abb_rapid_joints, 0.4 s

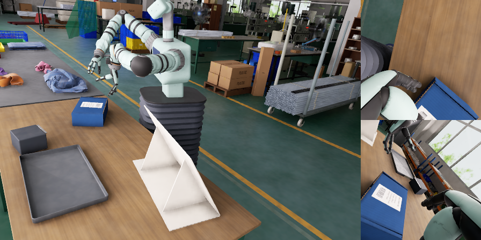R joints 123 72 -131 123 0 2 102, 451 -125 1019, 12 21 -97, 48 84 24, 81, tips 12 -15 101, 18 91 104, 3 95 103. L joints 79 69 -62 134 115 -104 -77, 415 175 1021, 75 -16 -65, 63 -14 76, 81, tips 12 10 103, 18 -88 105, 3 -89 105. Torso joints 260. Base. Camera 479 1553 1462, -32 -86 -40, -95 30 10
T_ROB_R: MoveAbsJ [123.5,72.0,-131.5,122.6,-0.3,2.2,101.5], vmax, fine, tool0;
T_ROB_R: g_MoveTo 80.6;
T_ROB_R: Set_thumb [12.5,-15.3,101.1];
T_ROB_R: Set_index [17.6,90.7,103.5];
T_ROB_R: Set_middle [2.9,94.7,102.6];
T_ROB_L: MoveAbsJ [78.5,69.3,-62.4,133.7,114.9,-103.9,-77.4], vmax, fine, tool0;
T_ROB_L: g_MoveTo 80.6;
T_ROB_L: Set_thumb [12.5,10.3,103.3];
T_ROB_L: Set_index [18.0,-87.6,104.8];
T_ROB_L: Set_middle [2.9,-89.3,105.4];
Set_torso [260.5];
Set_base [0.0,0.0,0.0];

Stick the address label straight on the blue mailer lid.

T_ROB_R: MoveAbsJ [123.7,72.3,-131.7,122.8,-0.3,2.3,101.4], vmax, fine, tool0;
T_ROB_R: Set_thumb [12.5,-15.6,101.0];
T_ROB_R: Set_index [17.7,94.4,101.9];
T_ROB_R: Set_middle [3.0,94.7,102.5];
T_ROB_L: MoveAbsJ [78.6,69.5,-62.3,133.6,115.1,-104.0,-77.6], vmax, fine, tool0;
T_ROB_L: Set_thumb [12.5,10.4,103.4];
T_ROB_L: Set_index [18.0,-88.8,104.3];
T_ROB_L: Set_middle [3.0,-89.5,105.4];
Set_base [0.1,-0.1,0.0];
